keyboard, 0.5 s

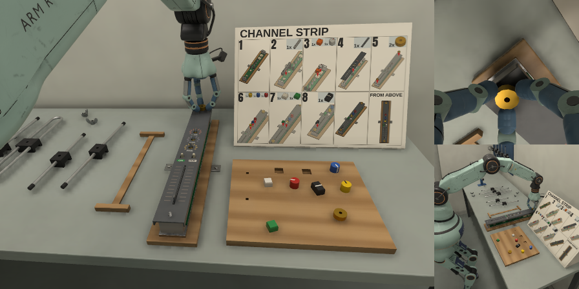R -60 347 718, 0 100 0, 25 0 -97, 21, tips 0 -18 147, 16 9 148, -16 9 146. Base. Camera 404, -3 56 83, 100 5 0

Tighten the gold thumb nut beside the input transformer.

> f1 z14 thumb 0 -7 0 index 6 3 0 middle -4 3 0
